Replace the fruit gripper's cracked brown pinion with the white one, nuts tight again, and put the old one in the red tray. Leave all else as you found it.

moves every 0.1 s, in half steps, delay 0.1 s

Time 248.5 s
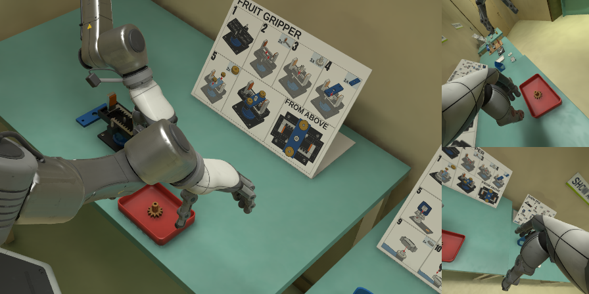C545 R510718433499600500589501545104t509490633i525612635m507613635r489613631e442624357 L477747501501600501428500569030t515472634i526426635m507426635r489457571e427658593

L474490607500500500500e451464573
L474494607e449466568
L476498608e446468562
L479498611e443470559
L479502611
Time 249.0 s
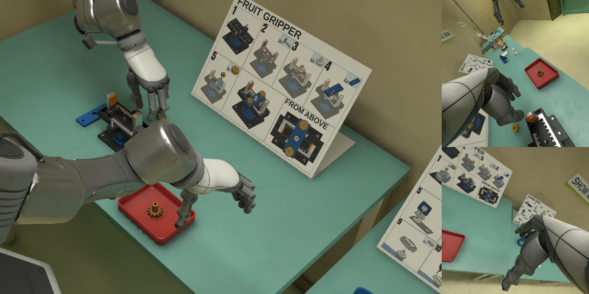C545 R510718433499600500589501545104t509490633i525612635m507613635r489613631e442624357 L471746530502600501428501569030t515472634i526426635m507426635r489457571e412651612

L480506607
L478512600
L477520598
L477528598
L479534598
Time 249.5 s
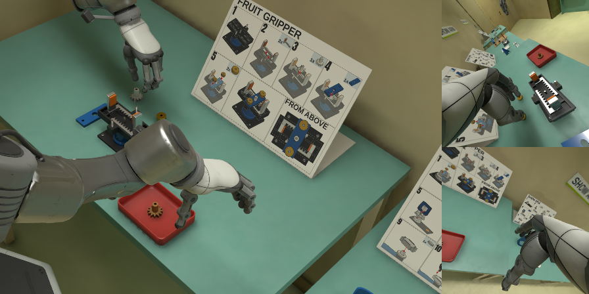C545 R510718433499600500589501545104t509490633i525612635m507613635r489613631e442624357 L466750557502600501428501569030t515472634i526426635m507426635r489457571e397647624

L479546592
L482556582
L487566561
L490570539
L494560517500500500500
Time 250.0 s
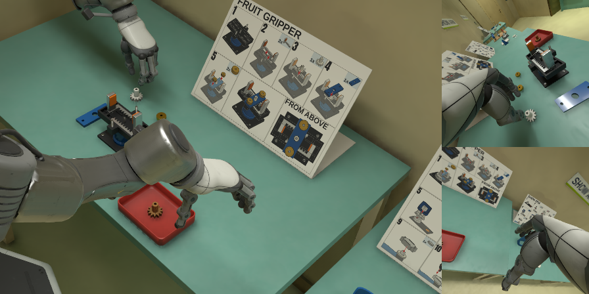C545 R510718433499600500589501545104t509490633i525612635m507613635r489613631e442624357 L462766576501600500428500570030t515472634i526426635m507426635r489457571e391655627

L498540506
L497520501
hold
hold
hold
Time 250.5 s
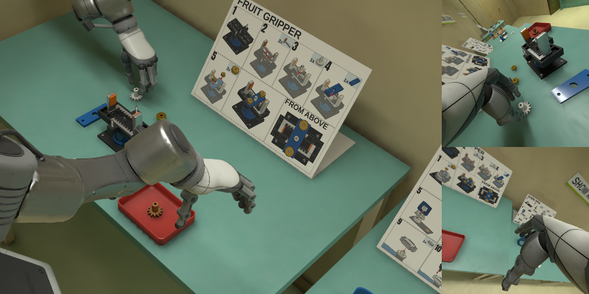C545 R510718433499600500589501545104t509490633i525612635m507613635r489613631e442624357 L462771577501600500428500569030t515472634i526426635m507426635r489457571e391660627

L498500499
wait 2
L497498501
L496500499
L495504496
L494510494
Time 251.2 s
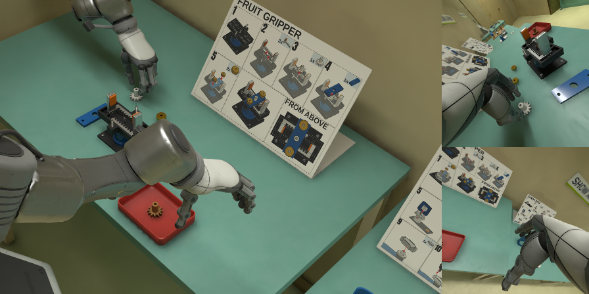C545 R510718433499600500589501545104t509490633i525612635m507613635r489613631e442624357 L462772576501600501428500569030t515472634i526426635m507426635r489457571e391661627

L494514498
L496516501
L497512501
L498508499
L497504501
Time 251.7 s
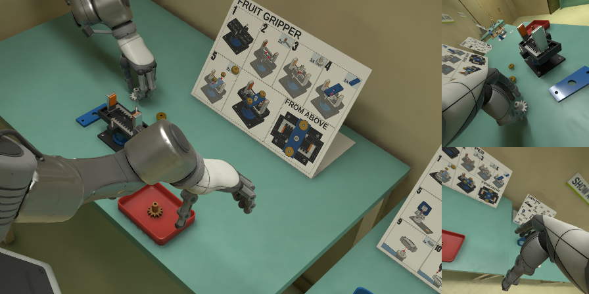C545 R510718433499600500589501545104t509490633i525612635m507613635r489613631e442624357 L462776576501600501428500569030t515472634i526426635m507426635r489457571e391665626

L496502501
hold
hold
L497500501
hold
Lt501497500i500503500m499502500
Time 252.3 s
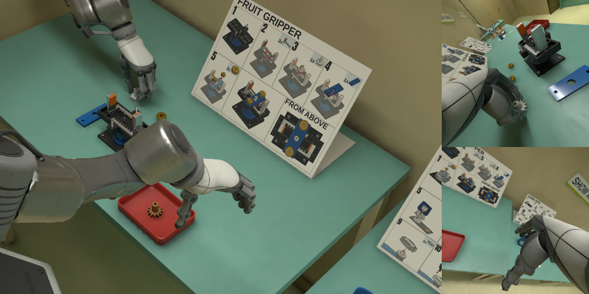C545 R510718433499600500589501545104t509490633i525612635m507613635r489613631e442624357 L462776576501600501428500569030t515472634i526426635m507426635r489457571e390665626

Lt501495500i500505500m499504500
L498496499t501495500
Lt501496500i500505500m500504500
L497498501t501496500i500505500m500504500
Lt501496500i500505500m500504500
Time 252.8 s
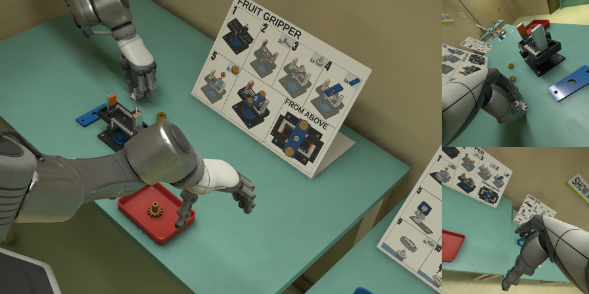C545 R510718433499600500589501545104t509490633i525612635m507613635r489613631e442624357 L462776576501600501428500569019t516467634i526432635m507431635r489457571e390665626

Lt501496500i500505500m500504500
Lt501496500i500505500m500504500
Lt501496500i500505500m500504500
Lt501496500i499506500m500504500
L496492501t500501500i499506500m500502500
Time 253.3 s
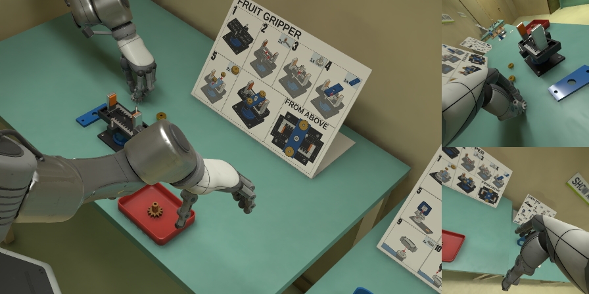C545 R510718433499600500589501545104t509490633i525612635m507613635r489613631e442624357 L462776576501600501428500569007t517461634i526439636m506437635r489457571e390665626

L495478503t500495498i499503498m500501499
L497470503t501488496i499504498m500503498r500500498
L497472501t501486496m500503498r500500497
L498478499t501489496i499504498m500504498r500500497
Lt500491497i498506498m500505498r500500497
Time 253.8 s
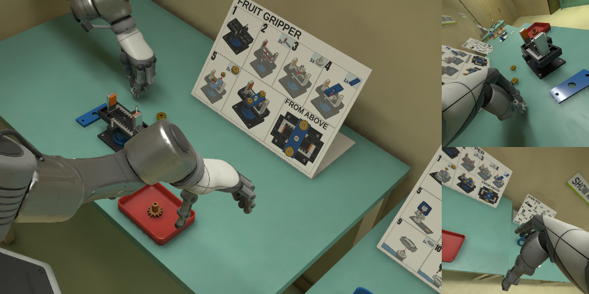C545 R510718433499600500589501545104t509490633i525612635m507613635r489613631e442624357 L461771576501600500428501569004t517459634i526440636m507437635r489456569e390660627

Lt500491497r500500497
Lt500491497m500506498r500500497
Lt500490497i499507497r500499497
L497492495500494500500t500489497r500499497
L497476484500484500500t500489496r500499497
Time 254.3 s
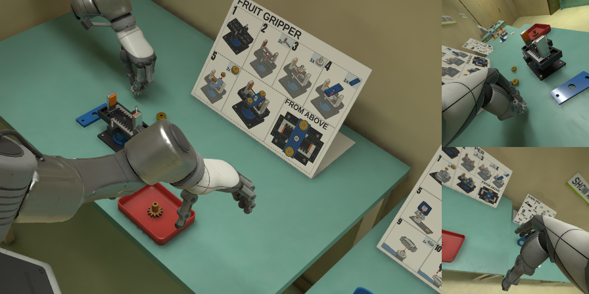C545 R510718433499600500589501545104t509490633i525612635m507613635r489613631e442624357 L462770576501600501428500569004t517460634i526441635m507438635r489456564e389660627

L493462468500466500500t500488496
L491450449501446498500t500487496m499506497r500499498e442560517
L489438436499430497500t501486496i498507498m499507497e454574506
L490430427499420496500t500487496r500498499e483570493
L491428424501416496500t500487495m500508496
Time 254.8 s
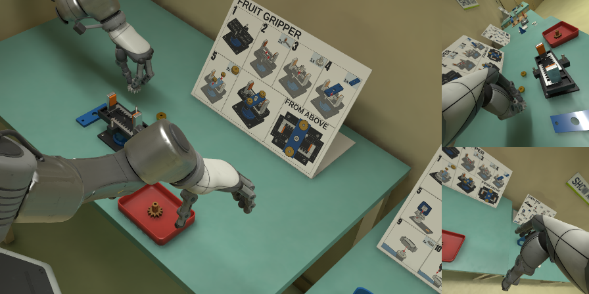C545 R509718433499600500589501545104t509490633i525612635m507613635r489613631e442624357 L461758564501600500405501530002t517458634i526442635m506438635r489454561e379673630

L494430420501414496500t500487495
L493440418501414496500t500487495e595566428
L493456418503414499500t500488495e611570403
L494484422503420499500t500488495e605578385
L493524430504430499500t500488496e578586382
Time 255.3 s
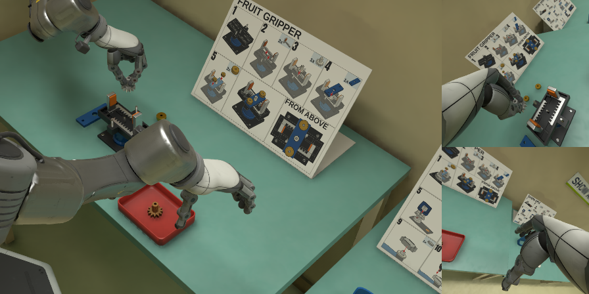C545 R510718432499600500589501545104t509490633i525612635m507613635r489613631e442624357 L460743543503600501411503454002t517458633i526442635m506438635r489453560e400692610

L495550450504448499500t499488496m500508497e544576403
L497554472504472499500t499488496e517552440
L497542491t499488496e504526474
L494528498t499488496e499514489
L496516501501500498500t499488496e499506496
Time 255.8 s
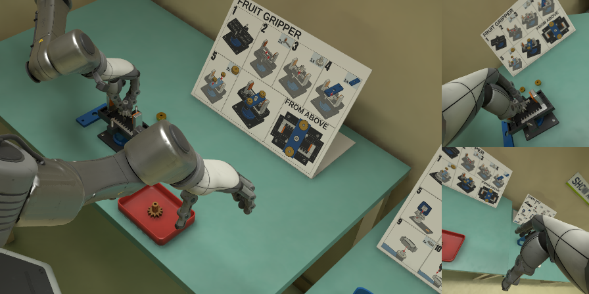C545 R510718432499600500589501545104t509490633i525612635m507613635r489613631e442624357 L460754535502600505430505429001t517458634i526442635m506438635r489453560e405704597

L498508499t499488495
L498502499t499488496
Lt499488496m500508496
Lt499488496
Lt499488496
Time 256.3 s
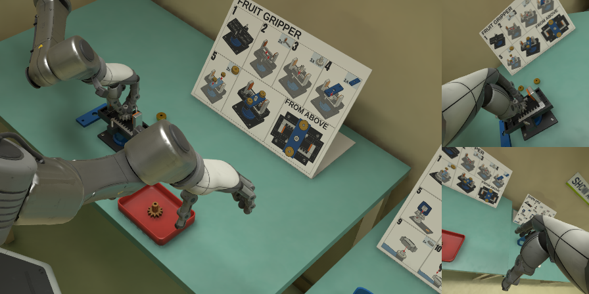C545 R510718432499600500589501545104t509490633i525612635m507613635r489613631e442624357 L460756535503600505430506429002t517458634i526442635m506438635r489453560e405704596

Lt498488496
L497500501500502500500t498488496
L496502501500506500500t498488495
L494502500500508500500t498488495
L496506501t498488496
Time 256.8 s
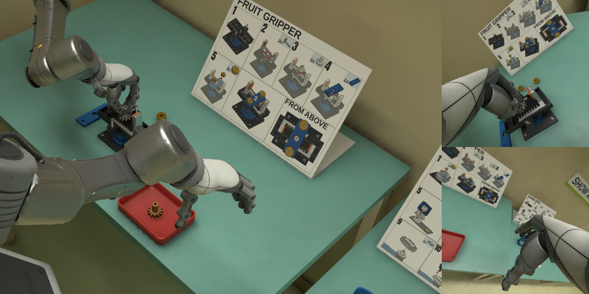C545 R510718432499600500589501545104t509490633i525612635m507613635r489613631e442624357 L460756535503600505428505431001t517458633i526442635m506438635r489453560e405704597

L498508499t498488496
L498508499t498488496
L498506499t498488496
L497508501t498488496
L497508501t498488496
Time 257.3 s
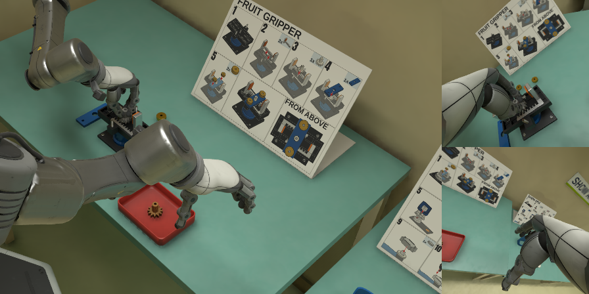C545 R510718432499600500589501545104t509490633i525612635m507613635r489613631e442624357 L460759535503600505427505431002t517458634i526443635m506438635r489453560e404705597

L497508501t497488496
L498508499t497488496
L497508501t497488496
L497506501t497488496
Lt497488495
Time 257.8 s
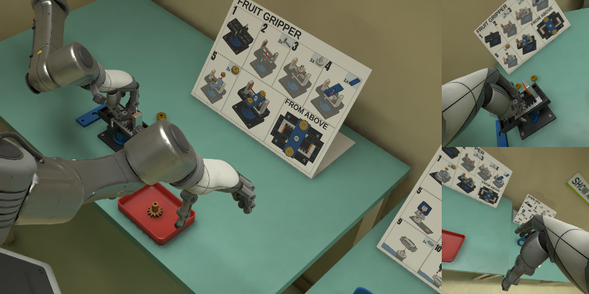C545 R510718432499600500589501545104t509490633i525612635m507613635r489613631e442624357 L460761535503600505427505431002t517458634i526443635m506439635r489453560e403706597

L497498501t497487495i498505498
Lt497488495
Lt497488496
Lt497488496
Lt497488496
Lt496488496
Lt497491497i499504498m500506497
Lt499497499i500501499m500502499
Lt500501500i500499500m500499500
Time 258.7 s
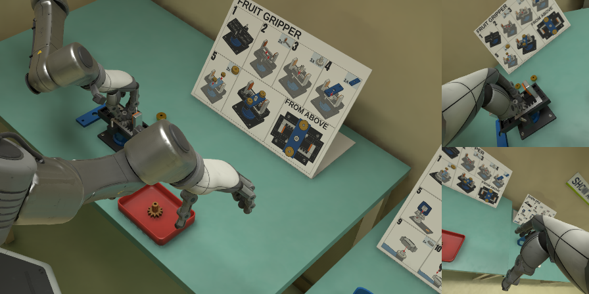C545 R510718432499600500589501545104t509490633i525612635m507613635r489613631e442624357 L460761535503600505427505431003t517459634i526442635m506438635r489453560e403706597

hold
L498498499500502500500t500501500i499499500m500499500
Lt500501500i500499500m500499500
L498494499t499503500i500496500m500496500
L497472501t499507500i500489500m501492500r500502503
L497452501t498510500i501483500m501487500r500501505
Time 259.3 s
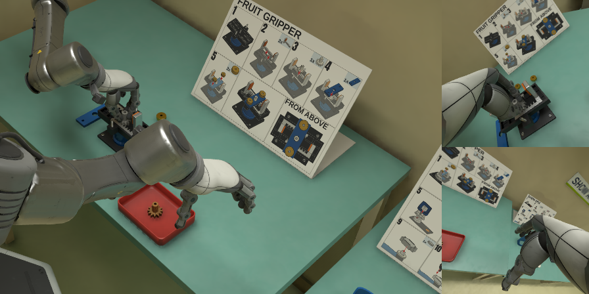C545 R510718432499600500589501545104t509490633i525612635m507613635r489613631e442624357 L460758534503600505427505432012t516463634i526437635m506433635r489454561e404705597

L496452501t498511500i499484500m501488500r500501506
L496464501i500492500m500494500r500501506
L497478501i499499500m500500501r500501505
Lm500502500r500502504
hold
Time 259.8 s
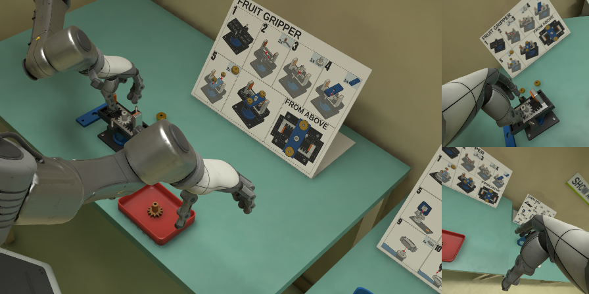C545 R510718432499600500589501545104t509490633i525612635m507613635r489613631e442624357 L460751535503600505427505432034t515474634i525424635m506424635r489456570e405703598

hold
Lr500500501
Lt499505501i499494502m500505497
Lt497516502i497481503m499518484
Lt496528501i494471501m499529463
Lt495530498i492472497m500521459
Lt497521497i494482496m501509465
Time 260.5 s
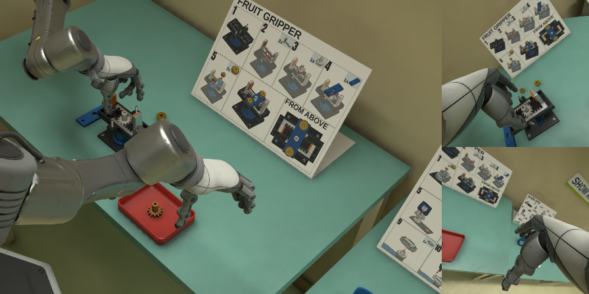C545 R510718432499600500589501545104t509490633i525612635m507613635r489613631e442624357 L460751535503600505427505432061t510500635i520395637m506452600r489457571e405703598

Lm501502484
Lm501502493
Lm500500496
L494500504e501494504
L482510515498498499500e489498513
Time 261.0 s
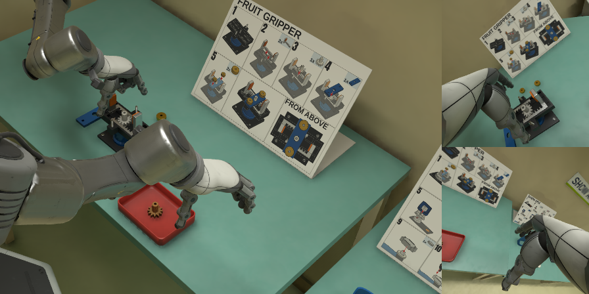C545 R510718432499600500589501545104t509490633i525612635m507613635r489613631e442624357 L459751535503600505427505432074t509510633i516387634m507453581r489457571e405703598

L470522528497496501500e471506524
L452536545497494503500e451514535
L440544556497492501500e436514542
L437552559497490501500e431514543
L441556559499490502500e432510541
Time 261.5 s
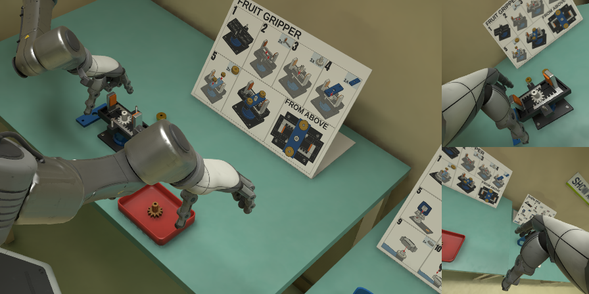C545 R510718433499600500589501545104t509490633i525612635m507613635r489613631e442624357 L447761546501600502431503428074t509510633i516387634m506453580r489457571e391705608

L449560553499492502500e437510532
L459556543497494501500e446508525
L475546526
L490532511
L497516503
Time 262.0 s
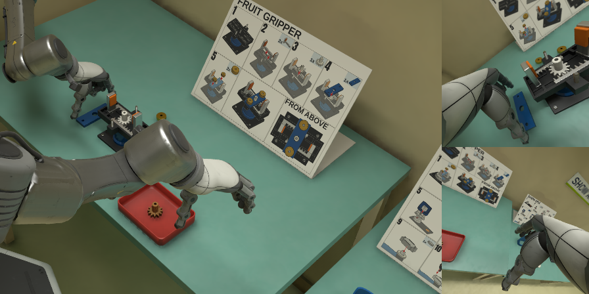C545 R510718432499600500589501545104t509490633i525612635m507613635r489613631e442624357 L439774555500600501434501425074t509510633i516387634m506453580r489457571e379708613

L497506501
hold
hold
hold
L498504499
L499510497
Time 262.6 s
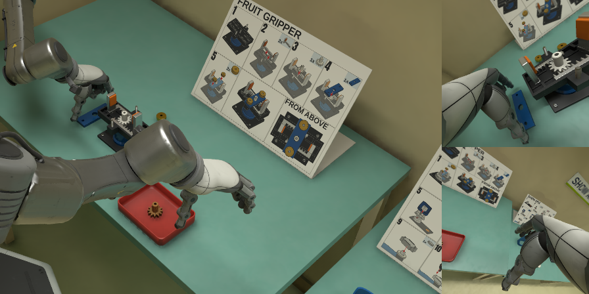C545 R510718433499600500589501545104t509490633i525612635m507613635r489613631e442624357 L439775556500600501434501425074t509510633i516387634m506453580r489457571e379709613

L497516497502498501500
L496518501
L496516501
L498512499
L498506499
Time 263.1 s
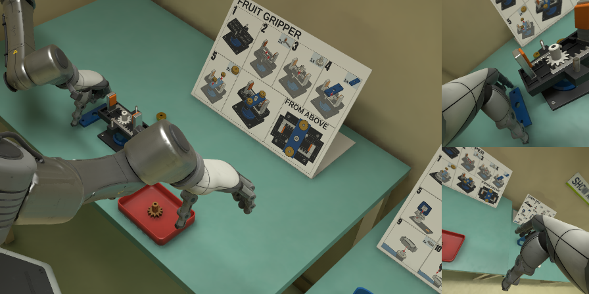C545 R510718432499600500589501545104t509490633i525612635m507613635r489613631e442624357 L439780555500600502435501424074t509510633i516387634m506453580r489457571e379711611

L497502501
hold
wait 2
L499498502t501494501i500504501
Lt501493501i500505501
Lt501493501
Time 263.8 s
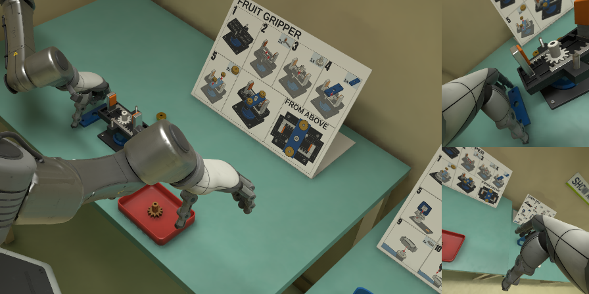C545 R510718432499600500589501545104t509490633i525612635m507613635r489613631e442624357 L439780555500600502435501424070t509508634i516390635m506453580r489457571e378711611

L499500502499502497500t501495500i500505500
Lt501496500i500506500e506494502
L497500501500498500500t501495500i500506500
Lt500495501i500503501
L498500499500502500500t500490502i500507502m500500497r500500497
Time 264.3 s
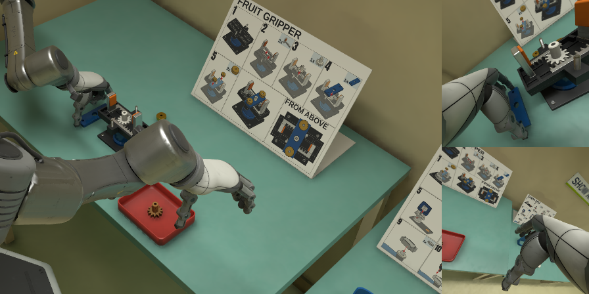C545 R510718432499600500589501545104t509490633i525612635m507613635r489613631e442624357 L439780555500600501435501424064t510504633i517396635m506453580r489457571e378711611

Lt500489502i500509502
L498500499501500498500t500489501i500510501m500500496r500500497
L498488499t500490501m500500497r500500497
L498476499t500489501m500500497r500500497
L498470499t500490501m500500497r500500497e511486506
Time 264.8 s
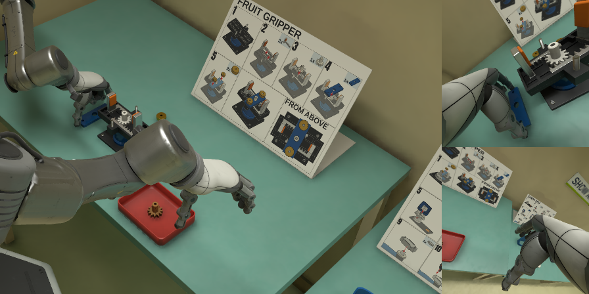C545 R510718432499600500589501545104t509490633i525612635m507613635r489613631e442624357 L439779555500600501435501424063t510503634i516396635m506453576r489457567e379710612

L498472499t500490501m501500497r500499497
Lt500490501m501500497r500499497
Lt500490501m500500497r500499497
L497498501t500490501m500500497r500499497
Lt500490501m500500497
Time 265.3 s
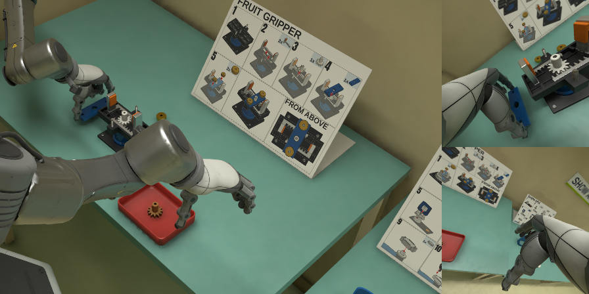C545 R510718432499600500589501545104t509490633i525612635m507613635r489613631e442624357 L439774555500600502435501424063t510503634i516396635m507453571r489455562e380708612

L497494501t500490501m500499498r500499499
L500478500t500490501m500499498r500498499
L501456498t500490501m500499499
L503430497t500490501e521476507
L509408492t500490501e532468506
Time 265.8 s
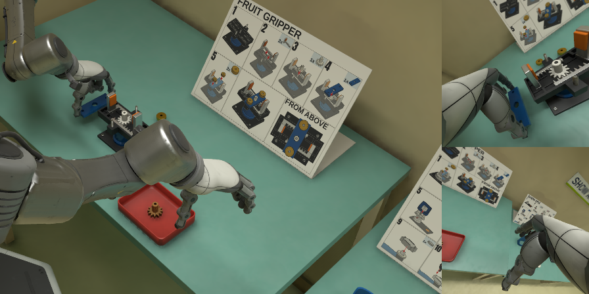C545 R510718432499600500589501545104t509490633i525612635m507613635r489613631e442624357 L439768555500600501435501424063t510503633i516396635m507452568r489453560e382706614

L518402485t499490501e545468498
L532410473t499490502e558474483
L549432453t499490502e576482461
L563458436t499489501e596470449
L566492431t499489501e604450445
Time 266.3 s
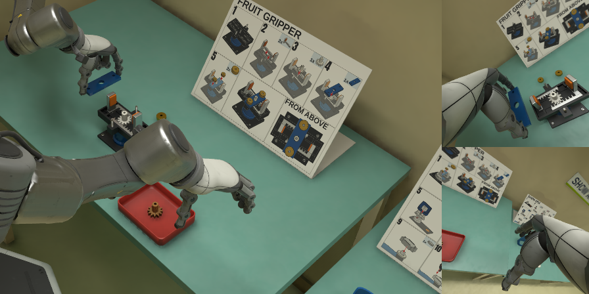C545 R510718433499600500589501545104t509490633i525612635m507613635r489613631e442624357 L449747547500600501435501424064t510503634i516396635m507452568r489453560e399699607

L562516438500502500500t499490501e594440449
L541534459t499490501e565454460
L519542479t499490501e538474474
L504534493t499490501e514492488
L497520501t499490501
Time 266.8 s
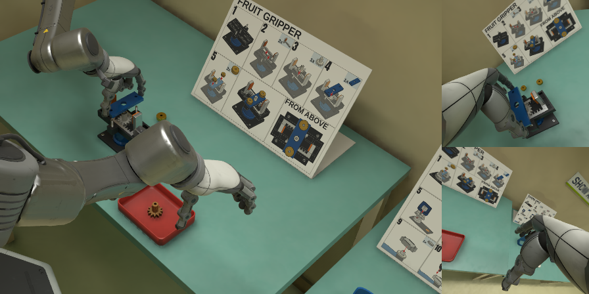C545 R510718432499600500589501545104t509490633i525612635m507613635r489613631e442624357 L461754535500600502434502425063t510503634i516396635m507452568r489453560e414689598

Lt499490501
L497502501t499490501
L498500499t499490501
Lt499490501
Lt499490501
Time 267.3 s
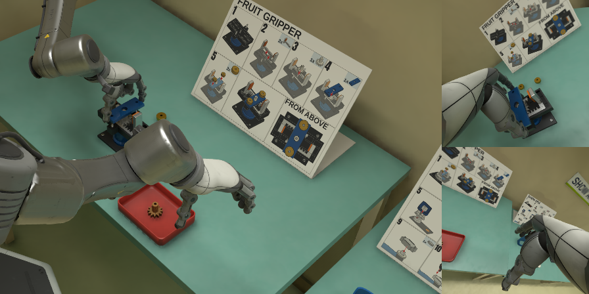C545 R510718432499600500589501545104t509490633i525612635m507613635r489613631e442624357 L461756535500600502434501425063t510503634i516396635m507452568r489453560e414690598

Lt499490501
Lt499490501
Lt499490501
L497500501t499490501
L497504501500498500500t499490501
L497508501t499490501
L497508501t499490501
